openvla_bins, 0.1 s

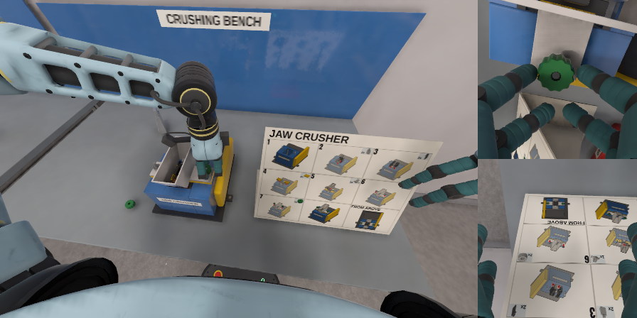R 387 66 290, 0 61 79, -100 -7 5, 112, tips 19 -66 131, 19 66 131, -19 66 131, -19 -66 131. L -70 23 432, 0 61 80, -8 -79 60, 31, tips 19 23 131, 19 -24 131, -19 -10 127, -19 13 128. Camera 542, 0 -61 -80

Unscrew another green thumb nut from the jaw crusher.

128 128 128 128 128 128 255 128 128 128 128 128 128 128 128 128 128 128 128 127 130 126 128 145 150 98 128 127 128 128 129 128 128 126 128 128 129 128
